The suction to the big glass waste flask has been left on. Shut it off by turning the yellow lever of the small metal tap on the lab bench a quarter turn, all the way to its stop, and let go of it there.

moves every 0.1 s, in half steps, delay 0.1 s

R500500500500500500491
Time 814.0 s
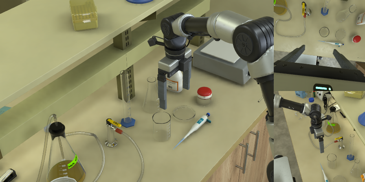C536 R526743566500600500562500579128e573646497

R483504496503500503500
R459508492506500508477
R427514484510500513500
R402520482514500518486
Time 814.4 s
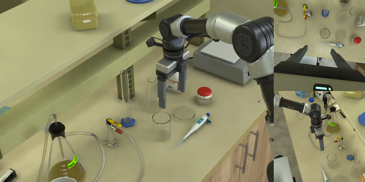C536 R522744566497600502562500579105e573645497

R389526481518498521500
R383532482520498520486
R382534484520498522500
R381538489520500522486
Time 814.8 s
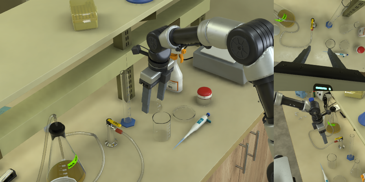C536 R503748563487598512561499579077e569646494

R385544496519500522500
R389552505519500522500
R405556513518498521500
R425552518514498518500
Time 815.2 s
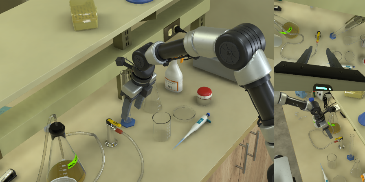C536 R484756563475594522561497579063e562649494

R455538517512500512500
R477520512
hold
R498500501501500502500
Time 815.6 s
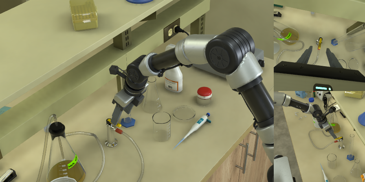C536 R476762565469591528561496579063e556653496

hold
hold
R492528508500500500489
R486554517500500500478
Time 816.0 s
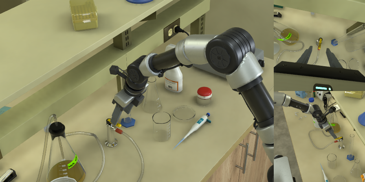C536 R476762565469591528561497579063e556653496

R482572523
R481566521500500500489
R485548515
R489532509
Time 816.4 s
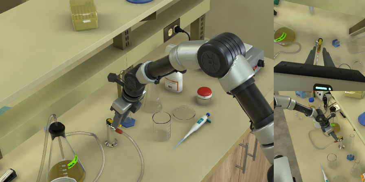C536 R473773569469591528561497579030e552659501

R494518507
hold
hold
R500500500501500502470
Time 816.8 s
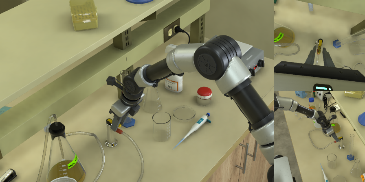C536 R472776570469591528561497579030e550662503

hold
hold
hold
hold
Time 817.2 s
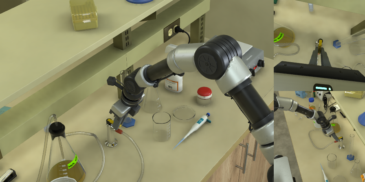C536 R472776570468591528561497579013e550661503

R502500504503492497500
R503500507508480492500
R507500510512468488500
R508500514516460486500
R506500515518458486500
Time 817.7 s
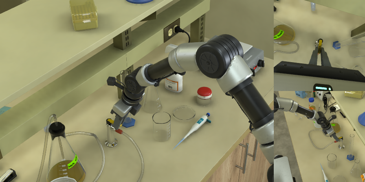C536 R473776570468591527554494584013e551662505

R506500515520456485500
R505500515520456485500
R503500516518456486500
R503500516518456486500
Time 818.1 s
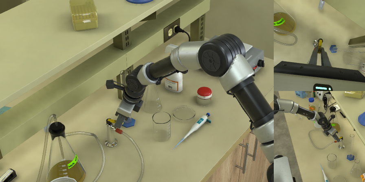C536 R474776573468591528531482594014e553662507

R501500517520456485500
R501500517518456486500
R499500518516456486500
R499500518518456486500
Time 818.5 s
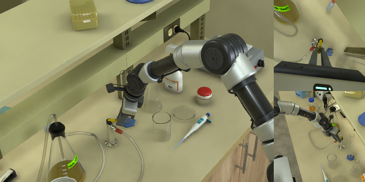C536 R474776576468591528504472596015e555664510

R496500517518456486500
R495500518517456484500
R495500518517456484500
R492500517518456486500
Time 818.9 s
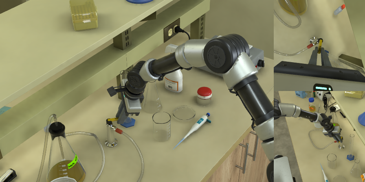C536 R474776578468591527477464591015e557666514

R492502517518456486500
R489502516516456486500
R489502516518456486500
R487502515518458486500
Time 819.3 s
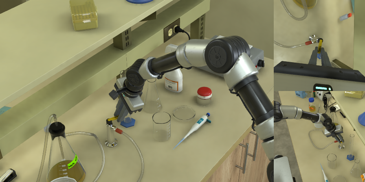C536 R473776581468591527452460578015e559669517

R487502515518458486500
R488504512514464487500
R491504508511474491500
R493504505508486494500
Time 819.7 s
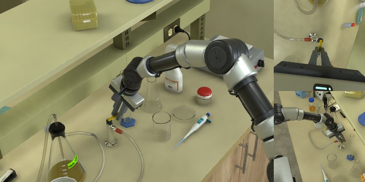C536 R471776584468591527431458560015e559672520

hold
hold
hold
R497504503504496498531
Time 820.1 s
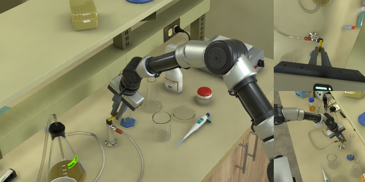C536 R470776584468591528428458555015e558672520

hold
hold
hold
R505488496
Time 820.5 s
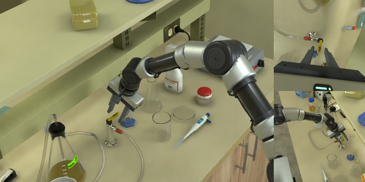C536 R470776584468590529427458554046e558673520

R512468488
R525438478500500500512
R541412464
R551402456497500499521
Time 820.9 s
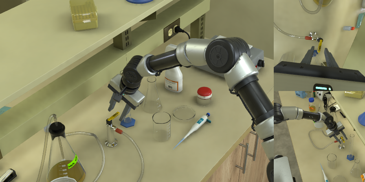C536 R472772583468590529427457553049e560669518

R556404449
R553424452
R544446461
R530468474
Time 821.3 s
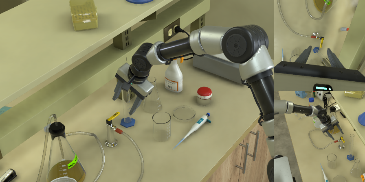C536 R480756575468590529427458554070e570656510

hold
R506496493
R502498499500500500500
hold
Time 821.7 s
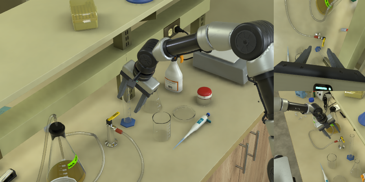C536 R484752572469591528427458554070e573652507

hold
hold
hold
hold
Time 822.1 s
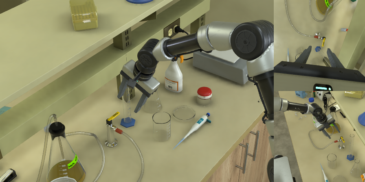C536 R484751572469591528427458554070e573651506

hold
hold
hold
hold
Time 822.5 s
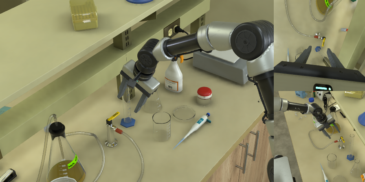C536 R484751572469591528427458554070e573651507

done
